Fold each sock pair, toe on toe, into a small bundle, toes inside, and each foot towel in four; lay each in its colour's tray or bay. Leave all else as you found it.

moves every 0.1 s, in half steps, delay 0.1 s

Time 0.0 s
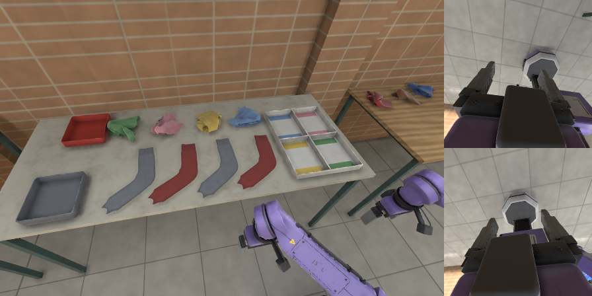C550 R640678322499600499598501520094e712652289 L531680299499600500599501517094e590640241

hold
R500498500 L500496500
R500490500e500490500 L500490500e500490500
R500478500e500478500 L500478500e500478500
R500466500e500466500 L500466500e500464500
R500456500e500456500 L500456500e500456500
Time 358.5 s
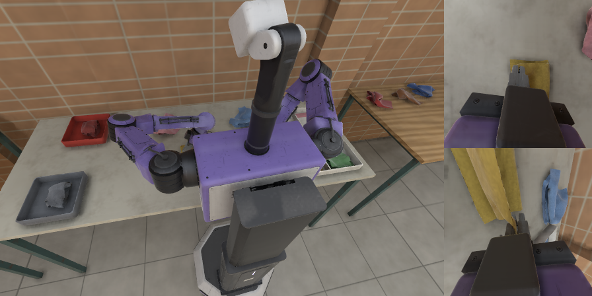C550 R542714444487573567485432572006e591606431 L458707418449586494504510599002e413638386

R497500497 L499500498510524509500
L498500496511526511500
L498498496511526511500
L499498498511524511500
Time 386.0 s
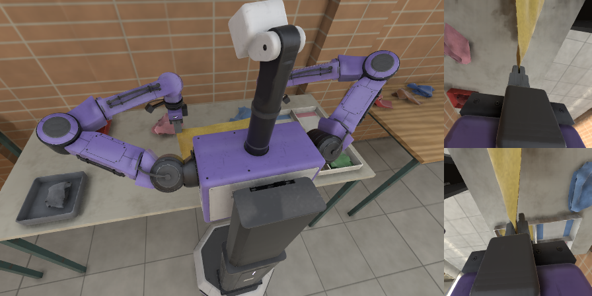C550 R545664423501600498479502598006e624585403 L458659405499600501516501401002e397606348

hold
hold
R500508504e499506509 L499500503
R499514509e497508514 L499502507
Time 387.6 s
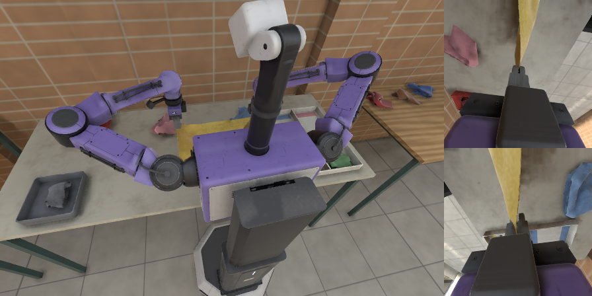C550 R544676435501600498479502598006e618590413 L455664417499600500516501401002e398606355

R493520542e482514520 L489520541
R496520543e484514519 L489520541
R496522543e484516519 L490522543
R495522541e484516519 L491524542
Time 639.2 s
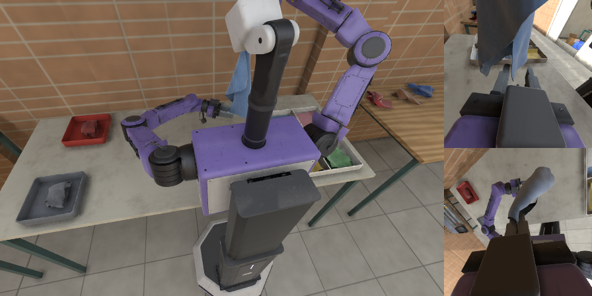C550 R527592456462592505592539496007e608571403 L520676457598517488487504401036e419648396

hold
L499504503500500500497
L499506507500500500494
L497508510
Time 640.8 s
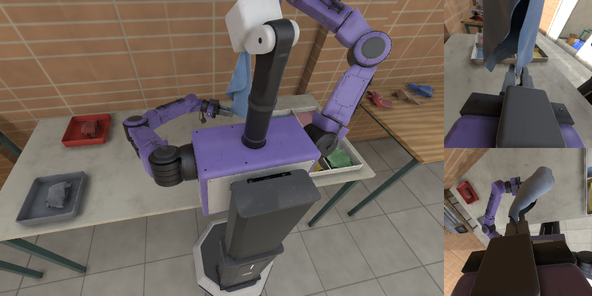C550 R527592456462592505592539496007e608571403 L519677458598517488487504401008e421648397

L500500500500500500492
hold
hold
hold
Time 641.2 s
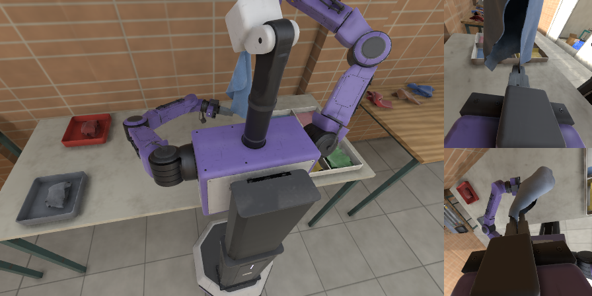C550 R527592456462592505592539496007e608571403 L519677458598517488487503401002e421648397

hold
hold
hold
hold
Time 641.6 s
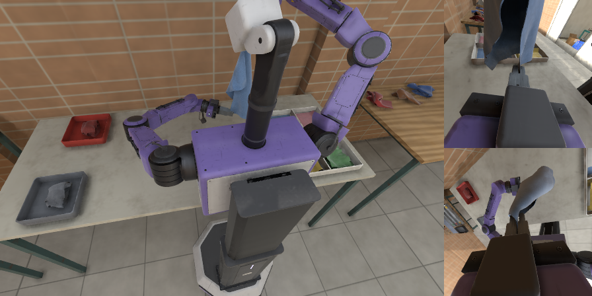C550 R527592456462592505592539496007e608571403 L519677458598517488487503401002e421648397

hold
hold
hold
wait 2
R502506495495502504500e511512506 L492496490500498506500
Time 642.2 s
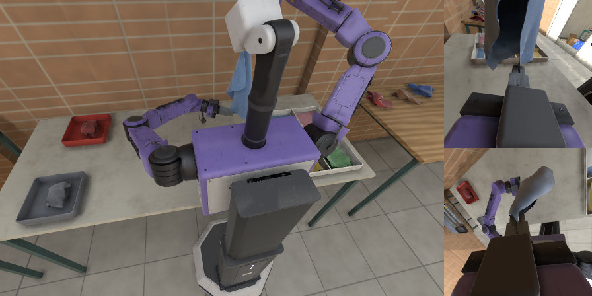C550 R527592456462592505592539496006e608571403 L519677458598517488487503401002e421648397

R505512491492506508500e525520509 L482492482501494513500
R509518490489508511500e535526512 L473488472501494519500
R511520491490508513500e539526510 L468486470502494521500
R513522490490508513500e539526506 L467484466500494522500
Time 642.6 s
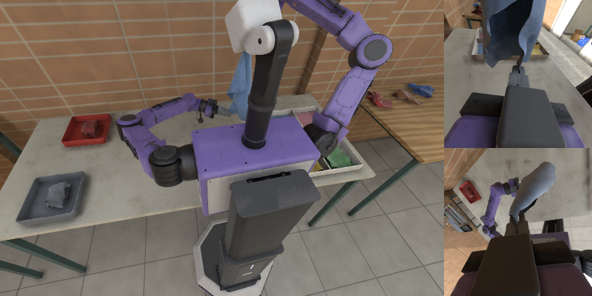C550 R527595455458591502590542491007e611573404 L516676455596525491490503401002e416645394

R513524490490508513500 L465482467500494522500
R513524488488508513500 L463482468499496520500
R513524488488508513500 L460482467501496519500
R514526488490508513500e540532503 L460482465501496519500
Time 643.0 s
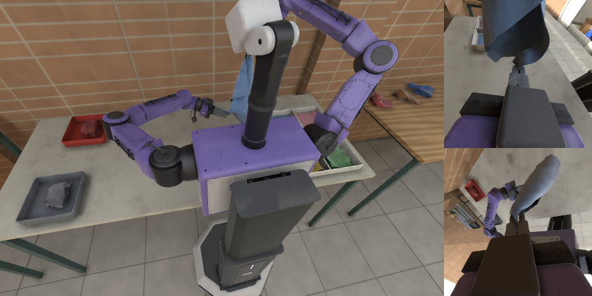C550 R530599453450587498586549484007e618578405 L510673450593537495494502400002e409637389

R514528486490508513500e544540508 L459482463500494522500
R513530484490508513500e544542508 L459480463500494522500
R513532484489506511500 L457478464500494522500
R513534484489506511500 L457478464500496522500
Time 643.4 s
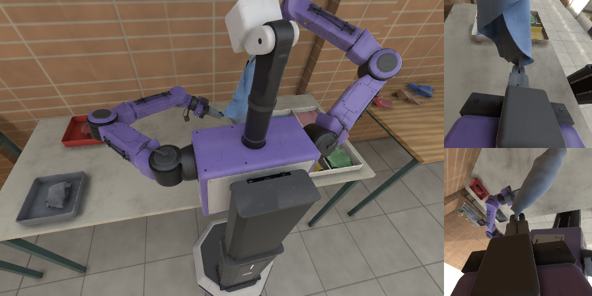C550 R532604451444583496581554476007e625584405 L503670443588548499497502400002e402629381

R512534482488508513500 L455478464500496522500
R512532482488508513500 L456478466502494521500
R514532481490508513500 L457480468502494521500
R512534482489508511500 L459482469499494520500
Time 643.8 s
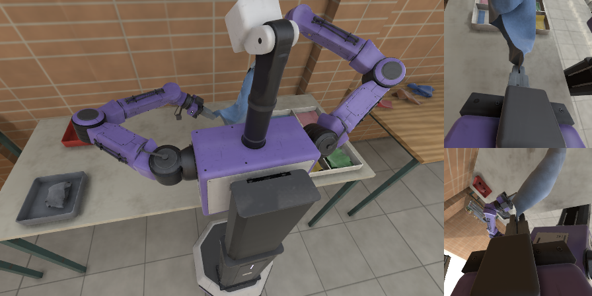C550 R534610448437578493575558469007e632590404 L495666437581559502501503400002e398622373

R508536484490508513500 L462484470499496520500
R506536482490506513500 L463484472498496522500
R508536482490504513500 L463484472498496527500
R509540479490502513500 L461484473496494528500
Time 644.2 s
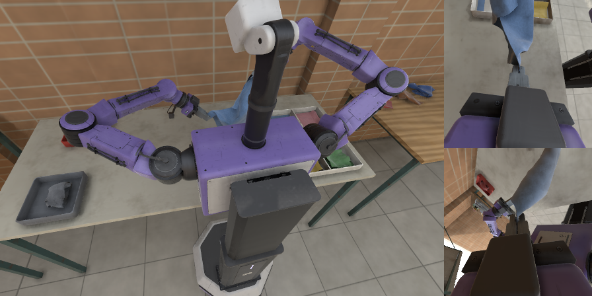C550 R536617445431572492569562463007e638597402 L488663432573568505503503400002e395617365

R511542478490502513500 L459484474496496528500e496484474
R508548477490502513500 L455484475496496528500
R506550478492502512500 L453484474497496529500
R503552477491502510500 L453484474497496529500
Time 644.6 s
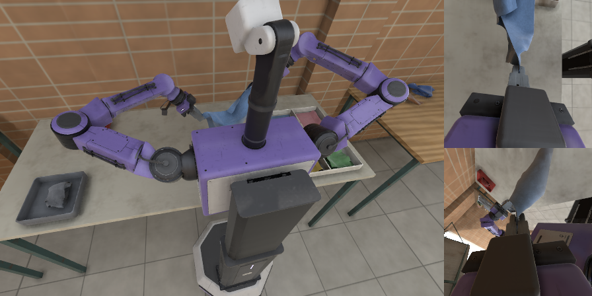C550 R537624441426566488564564458007e643605400 L481661427561579505506502400002e394614360

R505554476491502510500 L456482471496496528500
R507554475490502513500 L457484470494496528500
R509554475490502513500 L460486471494494528500
R509554475490502513500 L461490473495494530500
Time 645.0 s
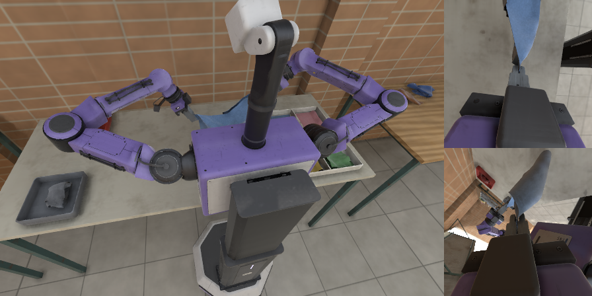C550 R538634437421560486559566453007e648615398 L473658422546588505509501400002e394611355

R507554475492502512500 L460488477496496528500
R505552476492502512500 L463488478496496528500
R504546479492502512500 L467486479496496528500
R505542481489502511500 L472486479496496528500
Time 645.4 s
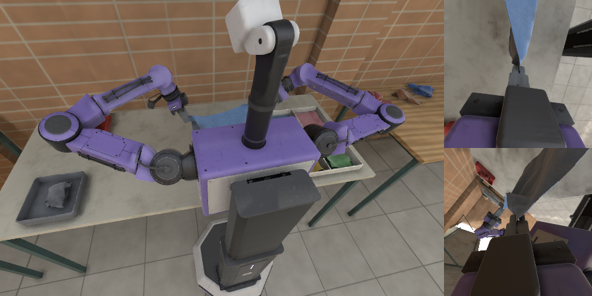C550 R540643433417553484553568449007e651626393 L466656418531595505511501401002e394609352

R503538481490502513500 L473486481496496528500
R503534486490502513500 L476488484496494528500
R502528488492502512500 L481490486497494529500
R503520492491502510500 L487492490497494529500e517468519
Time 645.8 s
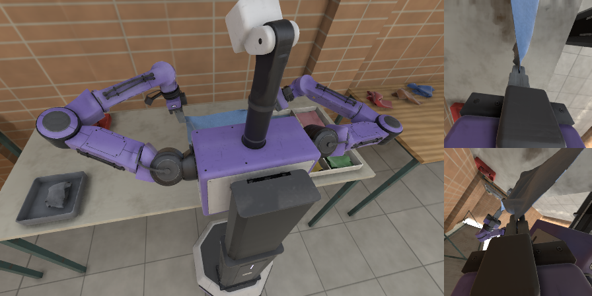C550 R540650430412545482547569444007e653635388 L461653415515599503514501401002e396604352

R502512495491502510500 L491494493496496528500
R501506497494502507500
R500504500 L497500499497498510500
L498500501
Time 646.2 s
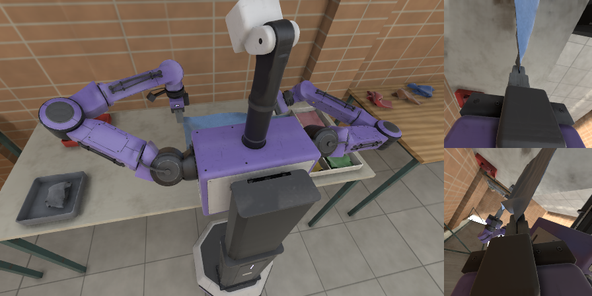C550 R541652429410539481542569441007e653640385 L460652414500600501517501401002e399599355

hold
hold
hold
hold
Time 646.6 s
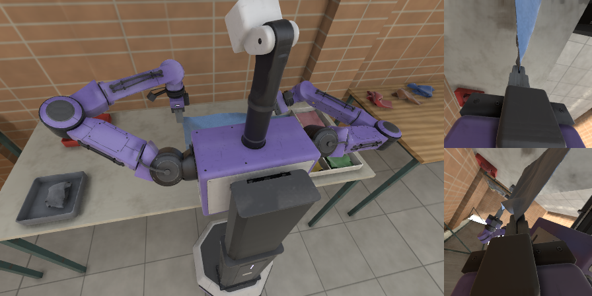C550 R540653429410539481542569441007e653640385 L460652414500600501517501401002e399598355

hold
hold
hold
hold
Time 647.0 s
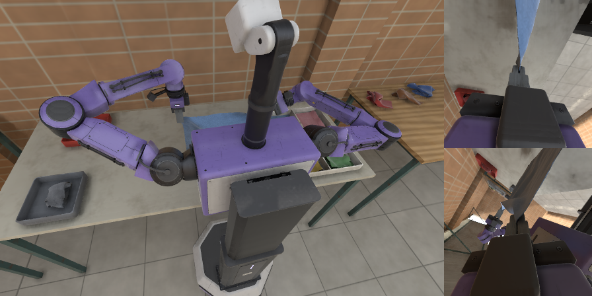C550 R540653429410539481542569441007e653640385 L460652414500600501517501401002e399598355

hold
hold
hold
hold
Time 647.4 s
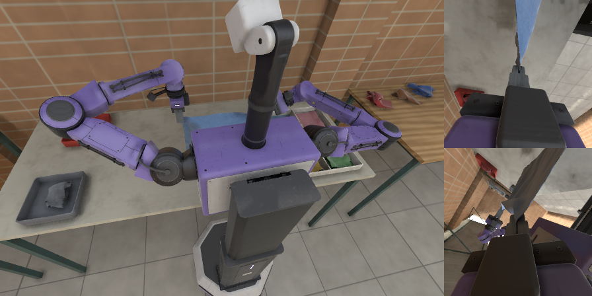C550 R540653429410539481542569441007e653640385 L460652414500600501517501401002e399598355

hold
hold
hold
hold
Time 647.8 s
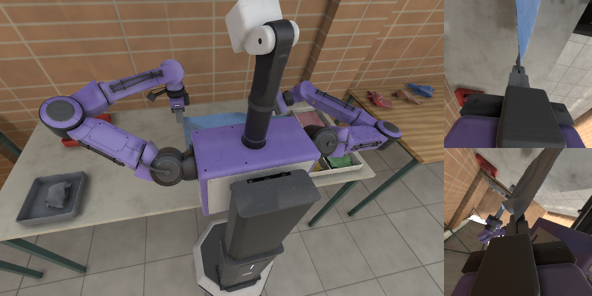C550 R540653429410539481542569441007e653640385 L460652414500600501517501401002e399598355

hold
hold
hold
hold
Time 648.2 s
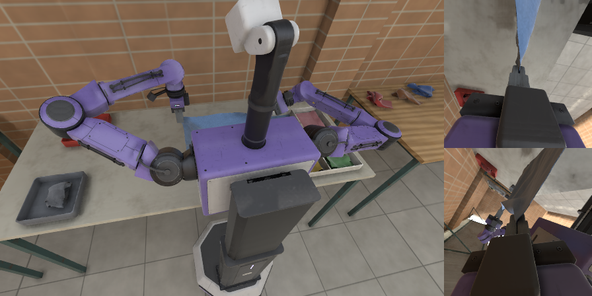C550 R540653429410539481542569441007e653640385 L460652414500600501517501401002e399598355

hold
hold
hold
hold
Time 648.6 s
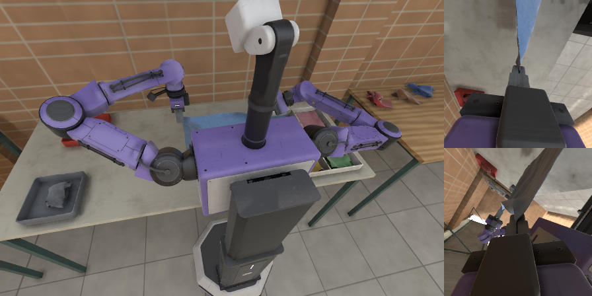C550 R540653429410539481542569441007e653640385 L460652414500600501517501401002e399598355

hold
hold
hold
hold
hold
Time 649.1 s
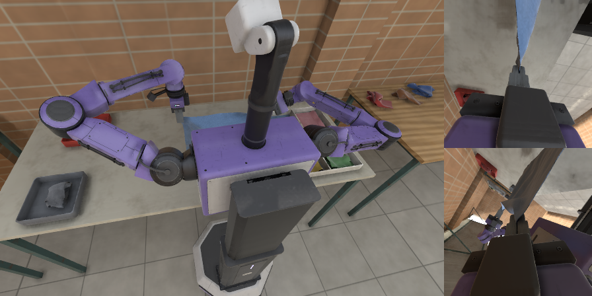C550 R540653429410539481542569441007e653640385 L460652414500600501517501401002e399598355

R502506499497502503500 L499504498
R504512500493502505500 L497506497
R507520501492504506500 L494508496
R509524501491504504500 L492508497
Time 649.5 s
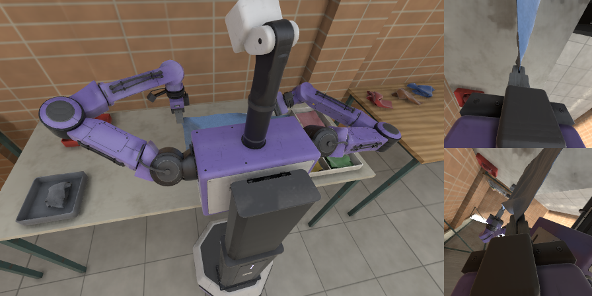C550 R541654429409537481540568439007e653641384 L459653414500600501517501401002e399599355

R511526500491504504500 L491508499
R511524500491502504500 L492506501
R509518501493502503500 L494506500
R506514500493502503500
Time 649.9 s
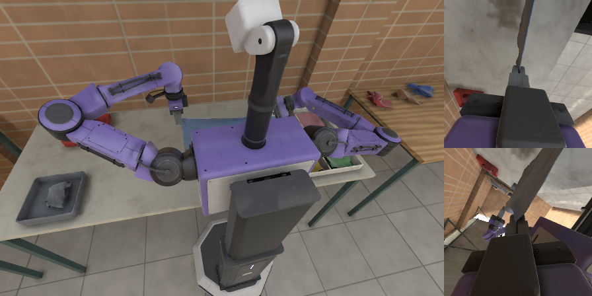C550 R543658429408534481537565434007e653644381 L458655413500600501517501401002e398600354

R502508499494502502500 L497504499
hold
hold
hold
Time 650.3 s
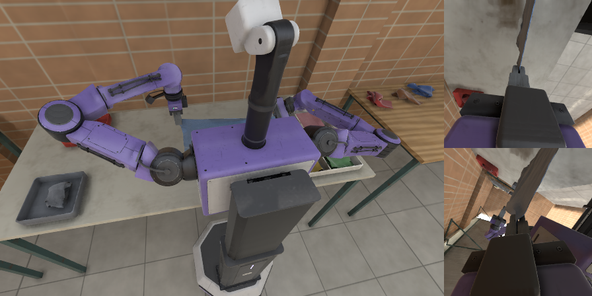C550 R543660429407532481536564432007e653645380 L458655413500600501517501401002e398601354

hold
hold
hold
hold
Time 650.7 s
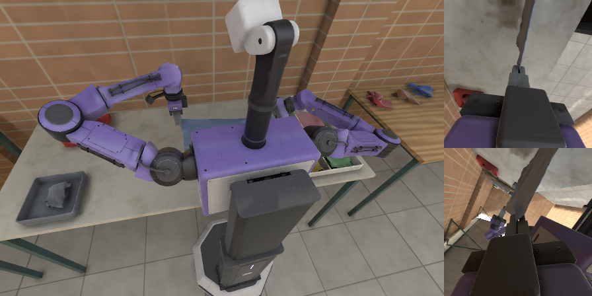C550 R543660429407532481536564432007e653645381 L458655413500600501517501401002e398601354

hold
R501504502 L499504503
R502510504 L498510505
R499516509 L499516509
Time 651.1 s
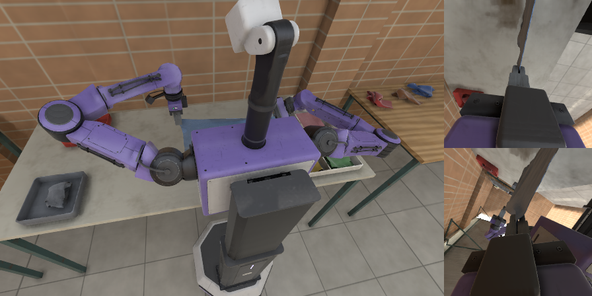C550 R543660429407532481536564432007e653645381 L457655414500600501517501401002e398601354

R498520512 L500520511
R496522512 L500522511
R498522512 L498522512
R498520512 L499520513
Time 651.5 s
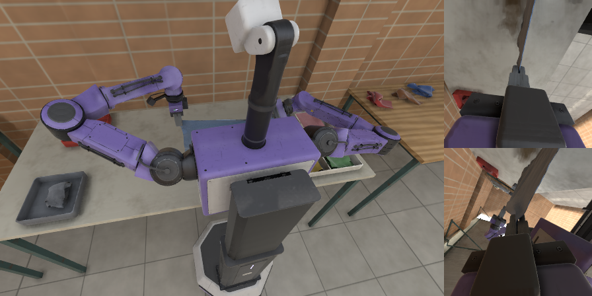C550 R542663431407532481536564432007e653643382 L457659415500600501517501401002e398601356

R496520512 L497518514
R494518518 L497516519
R494516522501500497500 L495514524
R496514532503500497500 L495514530
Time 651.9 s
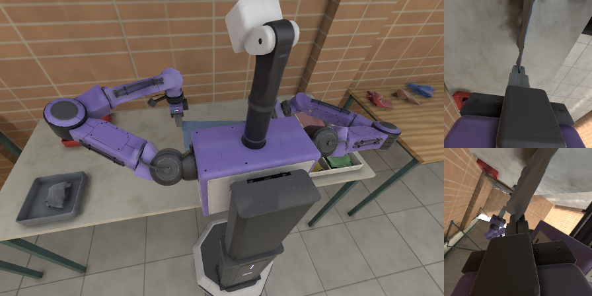C550 R542667434407532481536564432007e653638387 L457662419500600501517501401002e398602359

R496516536503500497500 L493514535
R493516542503500497500 L493514540
R493518540 L491516541
R493518540503500497500 L489516541
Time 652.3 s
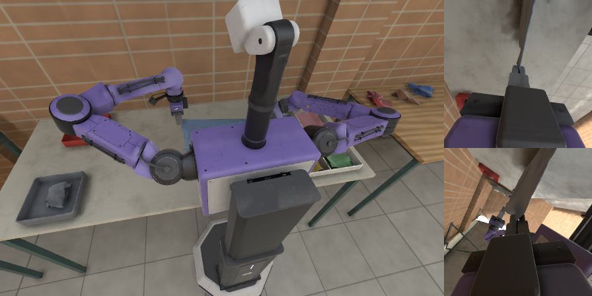C550 R541669440408534481538564434007e651630394 L456665424500600501517501401002e399601362

R493518540 L489518541
R493518542504500498500 L489520541e504512526
R493520542 L489522541
R492522544504500498500 L491524542
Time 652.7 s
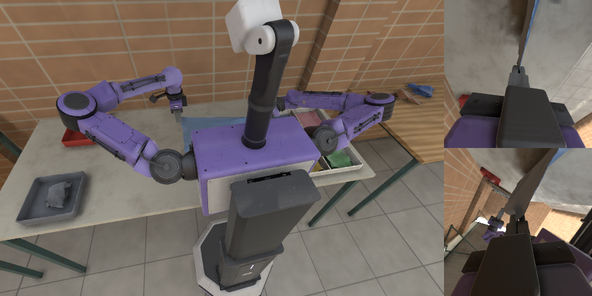C550 R540673447408536481539565435007e646621403 L454668432500600501517501401002e401602366

R491526542503500497500 L493524542
R493530542503500497500 L493526540
R495532541503500497500 L492530538
R494534539 L492534538
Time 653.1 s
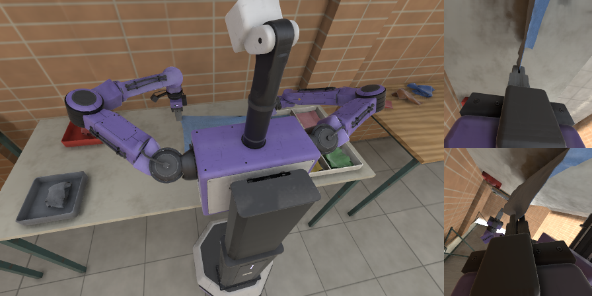C550 R538677454409537481540565436007e641618411 L453672439500600501517501401002e403604372

R492536538503500497500 L492536538
R492538538 L493536535
R494538537504500498500 L493536535
R494538537504500498500 L492536533
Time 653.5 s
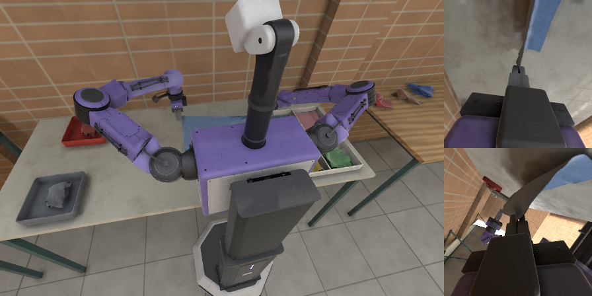C550 R536684461410539481541566437007e635618418 L451679446500600501517501401002e405606377

R493538535503500497500 L491538536e508526525
R493538535503500497500 L491538536
R493536535503500497500 L488540535
R494536533 L488538535
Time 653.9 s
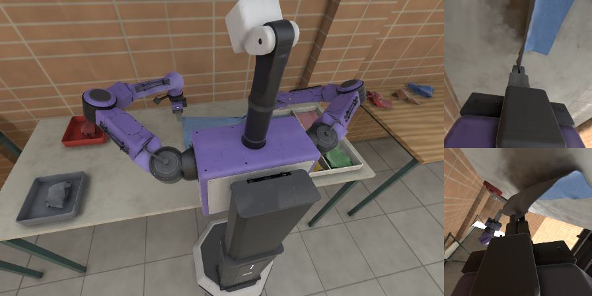C550 R535691468410540482543566439007e628621425 L450686453500600501517501401002e407611383

R495536530503500497500 L490536534
R495536530 L492534533
R495534530503500497500 L491534532
R493534531504500498500 L493534531
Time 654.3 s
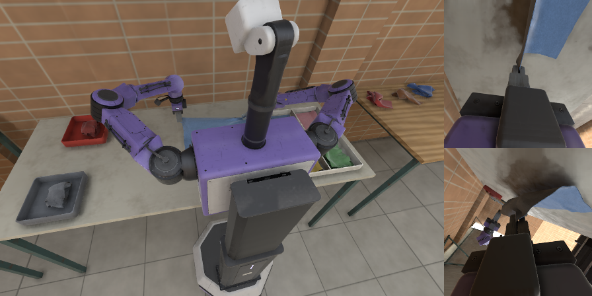C550 R534697473411542482544567439007e624623428 L448692458500600501517501401002e409613386

R493532531504500498500 L494534528
R495528526503500497500 L496530521
R498520520503500497500 L498522516
R500510511
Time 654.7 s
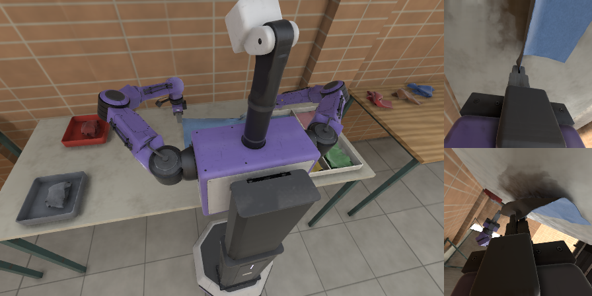C550 R533702478412543482545567441007e619627432 L447698463500600501517501401002e412616390

L499504503
hold
hold
hold
R503502492506496498500 L501502493504500500500
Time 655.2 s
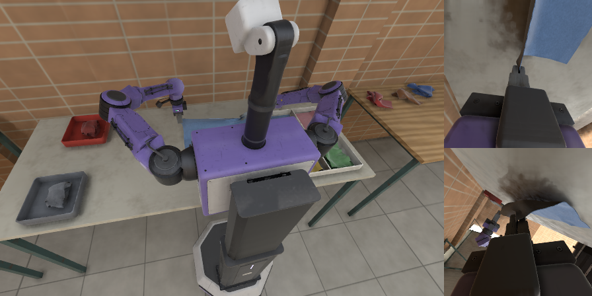C550 R533703479412544482545567441007e618628432 L447699463500600501517501401002e412617391

R505502485510494498500 L504504483510500503500
R507502475514492497500 L505504474514500503500e473500472
R510502472514492498500 L507504469514500503500
R511502469514492497500 L509506468514500503500
